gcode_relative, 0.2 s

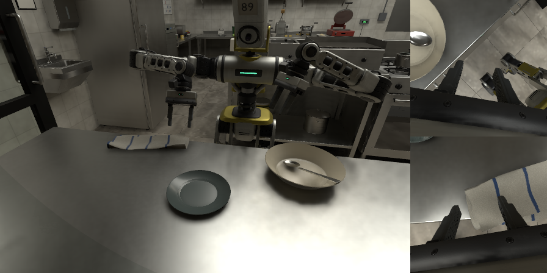R 417 -228 84, 49 1 -87, 12 -99 5, 64. L 338 123 142, 23 -35 -91, -83 -56 1, 52. Camera 1146 39 453, -85 -20 -48, -22 98 -1

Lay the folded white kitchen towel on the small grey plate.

T1 G91 G1 X-1.2 Y5.2 Z0.3 A0.0 B-0.3 C1.3 S64.0
T2 G91 G1 X-1.1 Y7.4 Z0.9 A0.3 B-0.1 C0.3 S51.6
